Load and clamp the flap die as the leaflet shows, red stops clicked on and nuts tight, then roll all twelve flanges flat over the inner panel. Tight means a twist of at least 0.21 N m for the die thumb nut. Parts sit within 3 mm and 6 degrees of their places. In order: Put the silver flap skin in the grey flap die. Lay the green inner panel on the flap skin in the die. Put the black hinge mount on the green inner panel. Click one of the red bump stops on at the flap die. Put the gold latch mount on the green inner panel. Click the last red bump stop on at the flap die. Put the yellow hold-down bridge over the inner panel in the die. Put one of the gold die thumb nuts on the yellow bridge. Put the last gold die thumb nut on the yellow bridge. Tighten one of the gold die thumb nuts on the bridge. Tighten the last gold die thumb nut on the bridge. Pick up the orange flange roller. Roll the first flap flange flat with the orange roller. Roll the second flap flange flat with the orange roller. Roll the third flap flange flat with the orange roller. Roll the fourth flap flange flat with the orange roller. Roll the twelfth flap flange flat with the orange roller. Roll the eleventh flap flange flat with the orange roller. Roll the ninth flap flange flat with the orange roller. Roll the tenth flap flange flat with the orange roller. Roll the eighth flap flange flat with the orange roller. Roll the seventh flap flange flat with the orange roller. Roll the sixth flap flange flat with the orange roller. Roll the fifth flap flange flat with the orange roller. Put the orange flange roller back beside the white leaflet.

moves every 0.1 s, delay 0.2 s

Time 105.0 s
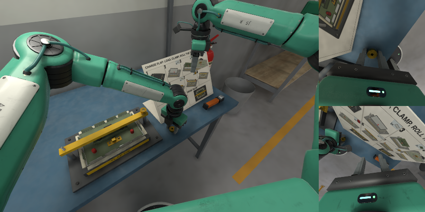C545 R538575385499600501519500598040e612531329 L516634342500600500574500433028e436535322 E490545

hold
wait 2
R507499485 L497488498
R516499472 L492476496
R520498467 L481466489e477477492
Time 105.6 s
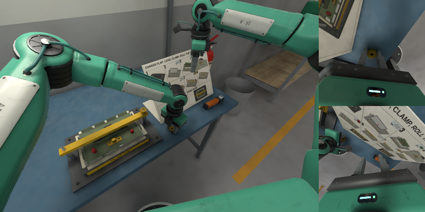C545 R539575383500600501519500598040e614531328 L516633342500600500574500433028e436534321 E490545

R517498470 L470464481e467472488
R509499482 L461465477e460472485
R502500493 L457468475e457475483
R499500499 L456469475e455478480
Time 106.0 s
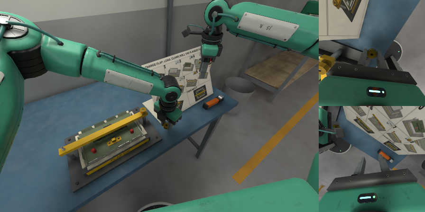C545 R546574373499600501519499598040e623532322 L504618336500600501574500433028e422523317 E490545

L457470476e455480477
L457471476e456483475
L459473477e457485473
L467479481e466490477
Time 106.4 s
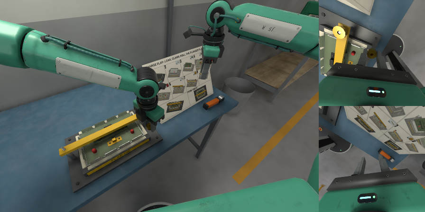C545 R547575373499600501519500598040e624533322 L487606326501600501574500433028e404513306 E490545

L477485486e477494484
L489492493
hold
L500499499
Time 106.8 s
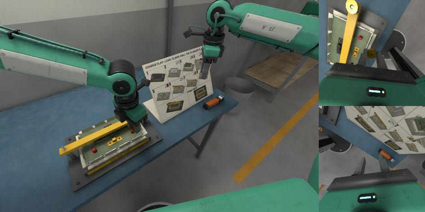C545 R547575373499600501519499598040e624533322 L477600320501600500574500433028e394510299 E490545

hold
B500501500
B502508500
B504522500
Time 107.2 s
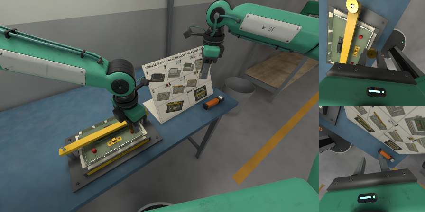C545 R547575373499600501519500598040e624533322 L477600320500600500574500433028e393510299 E490545

B507538500
B509549500
B511555501
B511555501
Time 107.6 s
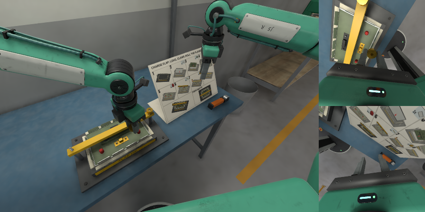C545 R546575373499600501519500598040e622532322 L476600320500600500574500433028e391510298 E490545

L503499499500500500500 B510550500
B508540500
B505526500
hold
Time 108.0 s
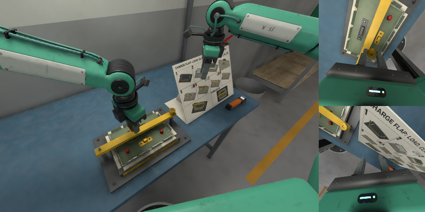C545 R547575373500600501519499598040e626533322 L477600320501600500574499433028e395510299 E490545

hold
hold
hold
hold
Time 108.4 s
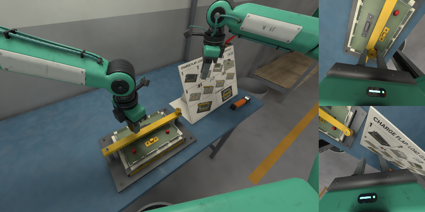C545 R547575373499600501519499598040e624533322 L477600320500600500574500433028e393510299 E490545

hold
hold
hold
hold
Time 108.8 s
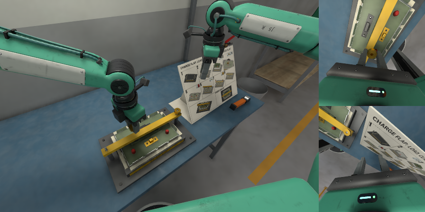C545 R547575373499600501519499598040e625533322 L477600320501600500574499433028e394510299 E490545

hold
L497499498500499500500
L489498493500493500500
L480496488500486500500
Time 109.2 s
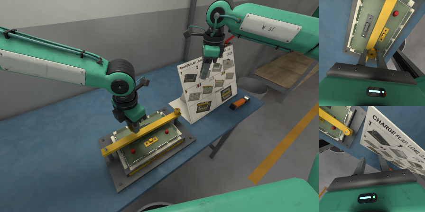C545 R547575373499600501519500598040e624533322 L477600320500600500574500433028e393510299 E490545

L473494483500478500500
L468493480500471500500e475490473
L466494479500467500500e474489469
L467497479500467500500e475492469
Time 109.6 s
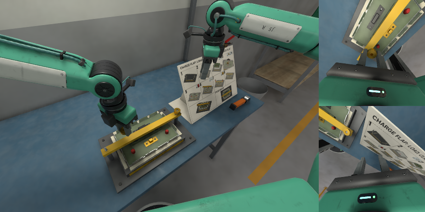C545 R547575373499600501519500598040e624533322 L467598314501600500591499459028e384507290 E490545

L470504480500470500500e478498474
L474510483499475500500e482502481
L484515489499485501500
L494516495500494501500
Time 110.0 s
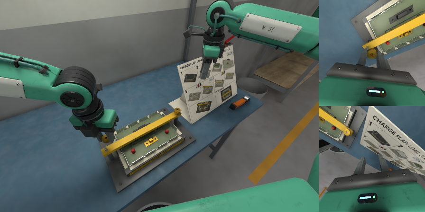C545 R547575373499600501519499598040e624533322 L454599306501600500600499501028e374505278 E490545

L500510499
L501503499
hold
hold
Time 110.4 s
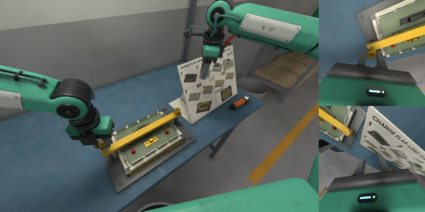C545 R547575373499600501519500598040e624533322 L453604305500600500600500507028e374506279 E490545

hold
L499501500
L499504501
L500505501500500499500
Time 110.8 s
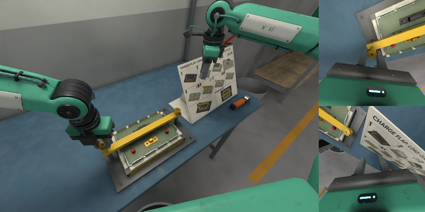C545 R547575373499600501519499598040e624533322 L453604305500600500600500507028e374506280 E490545

L500504500
L500504499
L500504499
L500504499
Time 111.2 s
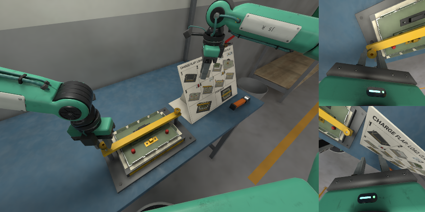C545 R547575373499600501519499598040e624533322 L453607306501600500600499507028e374508281 E490545

L500499499
hold
hold
hold
hold
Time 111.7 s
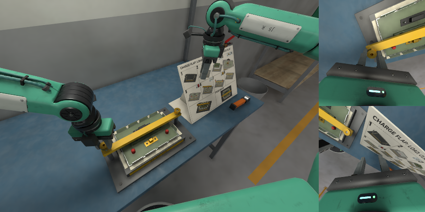C545 R547575373499600501519500598040e624533322 L453607306501600500600499507028e374508281 E490545

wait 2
L499500499
hold
L499500498
hold
L499501498
L499502499
L499504499
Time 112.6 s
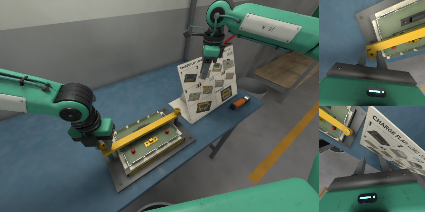C545 R547575373499600501519499598040e624533322 L453607305501600500600499507028e374508281 E490545

L500505499
L500505499
L499505499
L499504499
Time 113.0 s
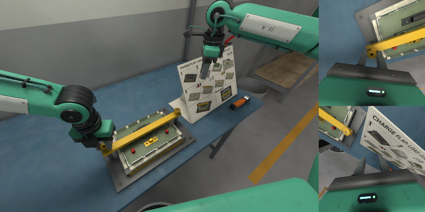C545 R547575373499600501519500598040e624533322 L453609305501600500600499507028e375509282 E490545

L500504499
L499503500
hold
L499499499
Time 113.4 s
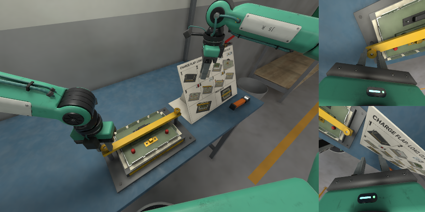C545 R547575373499600501519499598040e624533322 L453610305501600500600499507028e374510283 E490545

hold
hold
hold
hold
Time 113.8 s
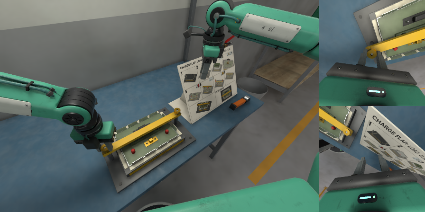C545 R547575373499600501519500598040e624533322 L453610305501600500600499507028e374510283 E490545

hold
L499500499500500500515
L499500499500500501512
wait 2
L501493501501500499500
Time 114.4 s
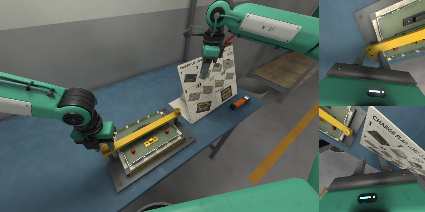C545 R547575373499600501519499598040e624533322 L453611305500600500600500507040e375509283 E490545

L504481504502501499500
L514475513504504497495
L531479529508509494500e515494511
L546486541512513491500
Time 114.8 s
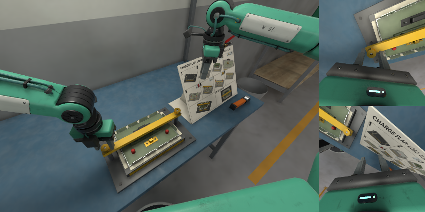C545 R547575373499600501519499598040e624533322 L454606307501600502600499506035e375508281 E490545

L552491546514516489500
L554494546515517486500e517515526
L554494545514518483500e514521525
L554494544514519482500e510528526
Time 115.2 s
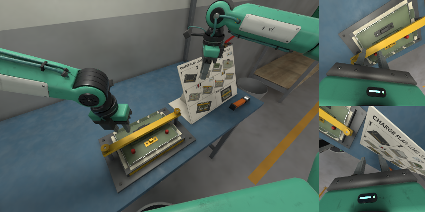C545 R547575373499600501519500598040e624533322 L473600325516597517598486484035e384510291 E490545

L555494544513520480500e508537528
L555495543511519479500e509544529
L553495542508518479500e510552529
L552494541507517480500
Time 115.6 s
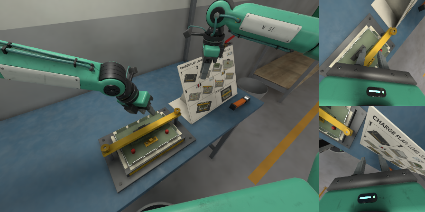C545 R547575373499600501519499598040e624533322 L496598344547585525583468455035e388523303 E490545

L552494541505516482500
L547495536503513485500
L535497528502508488500
L521498518502504492500e518528510
